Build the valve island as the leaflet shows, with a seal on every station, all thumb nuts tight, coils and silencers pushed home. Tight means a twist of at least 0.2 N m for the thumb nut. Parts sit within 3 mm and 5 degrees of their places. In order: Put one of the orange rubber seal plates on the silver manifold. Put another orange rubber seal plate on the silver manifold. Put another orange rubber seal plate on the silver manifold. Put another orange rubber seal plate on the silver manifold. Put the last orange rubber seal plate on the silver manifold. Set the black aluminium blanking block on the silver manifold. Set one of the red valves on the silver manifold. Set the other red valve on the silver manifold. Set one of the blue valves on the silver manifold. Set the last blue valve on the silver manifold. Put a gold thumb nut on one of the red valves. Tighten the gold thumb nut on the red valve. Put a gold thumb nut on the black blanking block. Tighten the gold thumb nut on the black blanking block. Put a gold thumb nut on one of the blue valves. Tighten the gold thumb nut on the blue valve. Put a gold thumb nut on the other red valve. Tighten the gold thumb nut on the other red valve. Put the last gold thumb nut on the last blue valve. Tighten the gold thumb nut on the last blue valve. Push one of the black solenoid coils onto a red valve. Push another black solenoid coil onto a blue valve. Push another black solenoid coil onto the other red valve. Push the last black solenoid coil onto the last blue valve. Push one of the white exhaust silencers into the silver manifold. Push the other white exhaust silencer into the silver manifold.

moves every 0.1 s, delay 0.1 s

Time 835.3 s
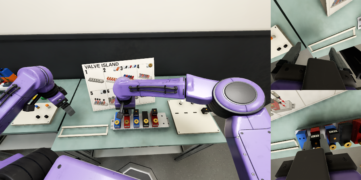C549 R485630324501600501600499501027e558552290 L406616322500600501583501444091e368592254 E514549

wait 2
R500504500
R500505500
R500507500
R500508500
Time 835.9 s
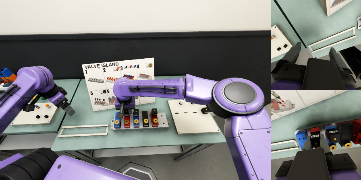C549 R485631324501600501600499501027e558553291 L406616322500600501583501444091e368592255 E514549

R500509500
R500510500
R500511500
R500510500
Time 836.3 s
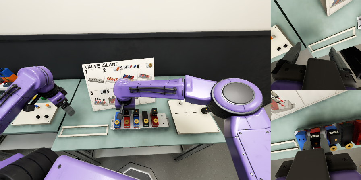C549 R485632324501600501600499501027e558553291 L406616322500600501583501444091e368592255 E514549

hold
R500510500
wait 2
R500507500
R500504500
R500502500
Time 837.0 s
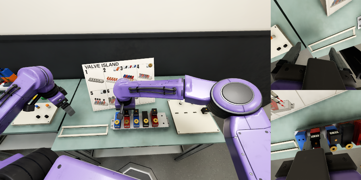C549 R485632324501600501600499501027e558553291 L406616323500600501583501444091e367592255 E514549

R500500500
R500499500
R500497500
hold
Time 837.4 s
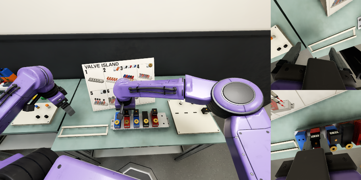C549 R485632324501600501600499501027e558553290 L406616322500600501583501444091e368592254 E514549

hold
hold
R500497500500500500515
R500497500500500500512
hold
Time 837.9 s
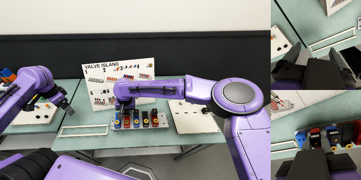C549 R485631324501600501600499501042e558552290 L406616322500600501583501444091e368592254 E514549

R500501500
hold
hold
hold
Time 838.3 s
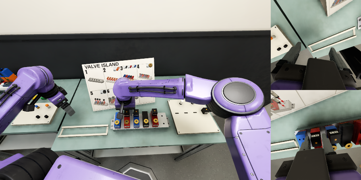C549 R485631324501600501600499501039e558552290 L406616322500600501583501444091e368592254 E514549

R500495499e502501500
R500488499
R501480499
R501475500
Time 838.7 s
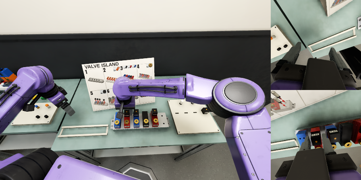C549 R485628324501600501600499501039e558551290 L406616322500600501583501444091e368592254 E514549

R501477500
R503483500
R511490501e511496499
R521495501500500500504
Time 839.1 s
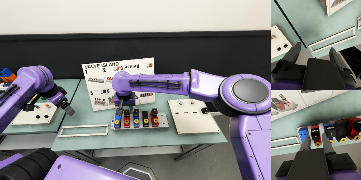C549 R486622324501600501600499501039e560548289 L406616322500600501583501444091e368592254 E514549

R534497502
R546498502e540498493
R556498503
R564499504e554501486
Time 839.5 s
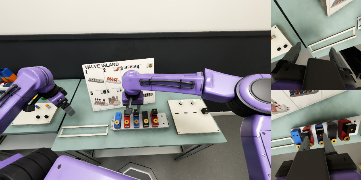C549 R499621324501600501600499501043e572547287 L406616322500600501583501444091e368592254 E514549

R569500505
R572501505499499500503e556504479
R572501505
R570500505499499499496e549506474
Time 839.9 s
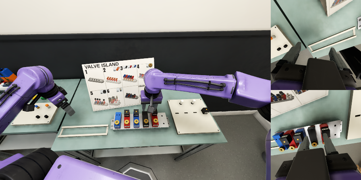C549 R521621326500600501600500501046e590548280 L406616322500600501583501444091e368592254 E514549

R567499505
R564498505500500499500e540508473
R564499505
R564500505
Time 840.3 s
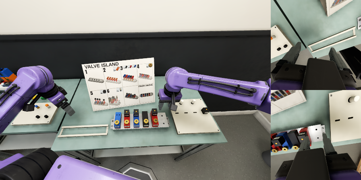C549 R542621327500600501600500502042e603550272 L406616322500600501583501444091e368592254 E514549

R565502506e532511473
R566502507
R566505507
R566506507e522513475
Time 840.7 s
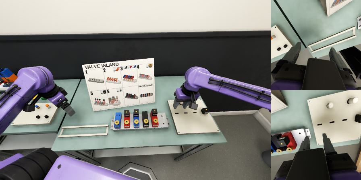C549 R563622330500600501600500502042e613554263 L406617322500600501583501444091e368592254 E514549

R565507507
R563506507
R559507507
R555508507e511512486
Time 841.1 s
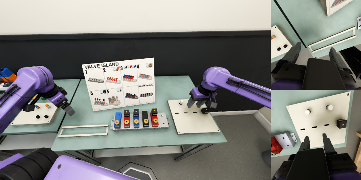C549 R583624332500600501600500502042e619557256 L406616322500600501583501444091e368592254 E514549

R550509506
R544511504
R538512503
R531515502
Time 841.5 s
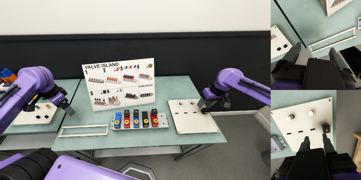C549 R597627333500600501600499502042e621560253 L406616322500600501583501444091e368592254 E514549

R525521502
R520527502
R514529501e501514501
R508527500
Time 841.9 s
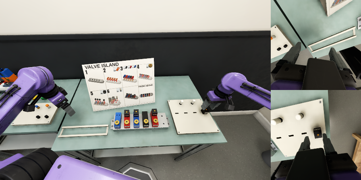C549 R606635334501600501600499502042e622564252 L406616322500600501583501444091e368592254 E514549

R503524500
R501520499
R500517500
R500513500
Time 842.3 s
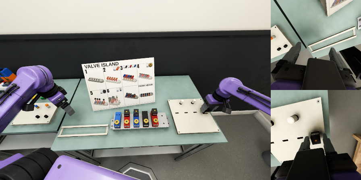C549 R607641334501600501600499502042e622566253 L406615322500600501583501444091e367592254 E514549

R499509500
hold
hold
hold
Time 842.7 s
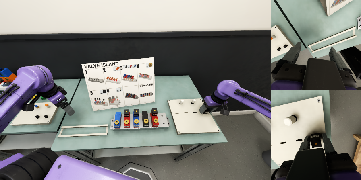C549 R606644334501600501600499502042e622567253 L406615322500600501583501444091e367592254 E514549

hold
R500500500500500500460
R500500500500500500460
R500501500500500500472
hold
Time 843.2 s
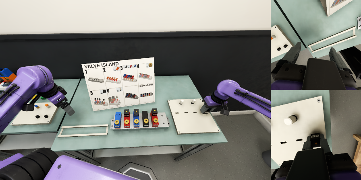C549 R606643334501600501600499502027e622567253 L406615322500600501583501444091e368592255 E514549

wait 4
R500500500
R501499500
R501494500
R501487500
R501476500
R500468500e502491496
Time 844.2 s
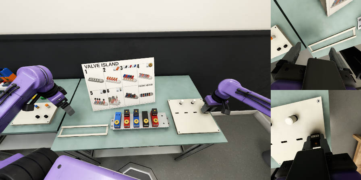C549 R606641334501600501600499502027e622566253 L406615322500600501583501444091e367592254 E514549

R499466500
R496469499
R488475499
R479478499
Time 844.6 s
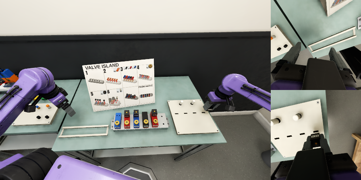C549 R605632334501600501600499502027e622564251 L406617322500600501583501444091e368593254 E514549

R467481499500501500500
R457482498
R447484497e491489512
R440485495499501500500
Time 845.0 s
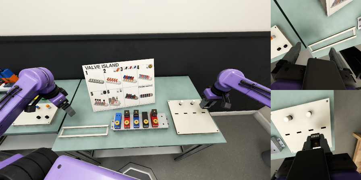C549 R593626333501600501600499501027e620560254 L406617322500600501583501444091e368593254 E514549

R433486493
R429487492499501501500e482486521
R427489492500501501500
R428491493
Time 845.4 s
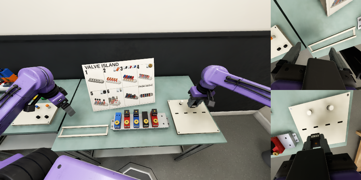C549 R574621332501600501600499500027e617555258 L406616322500600501583501444091e368592254 E514549

R430493493500501500500e473487527
R432495493500501500500
R435497493
R438498494e469491526
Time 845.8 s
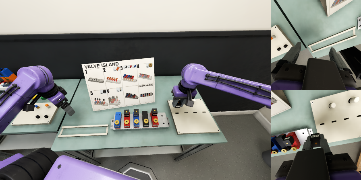C549 R549618329501600501600499499027e605549269 L406616322500600501583501444091e368592254 E514549

R439498494
R438498494
R438498494e461494524
R438498495
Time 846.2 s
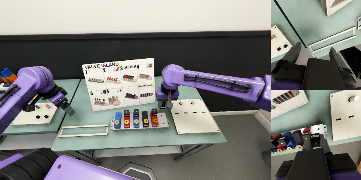C549 R529618328502600500600498498027e594547277 L406616322500600501583501444091e368592254 E514549

R436498495
R435498495e452497520
R436499495
R439500495
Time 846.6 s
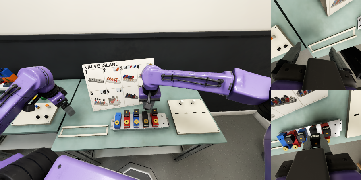C549 R508618326502600500600498498027e578545284 L406616322500600501583501444091e368592254 E514549

R442500495e453502511
R446499495
R450498495
R454499496e461505504
